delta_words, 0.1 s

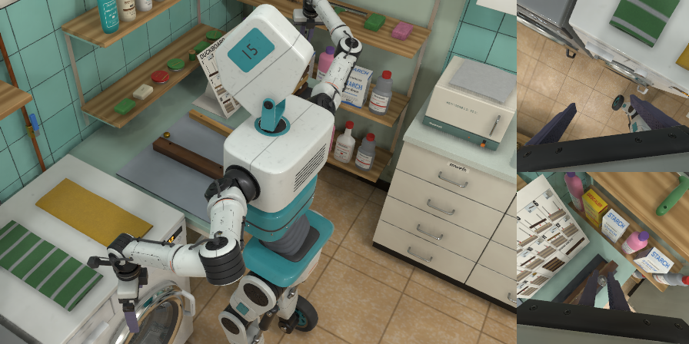R 250 1172 1968, -2 95 31, 100 -1 7, 21. L -278 1307 771, 0 100 -1, -9 1 100, 128. Base. Camera 2254, 3 71 71, 100 -5 0

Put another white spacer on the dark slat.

R down 22 tipaway 0 close 21 L right 0 B500500500
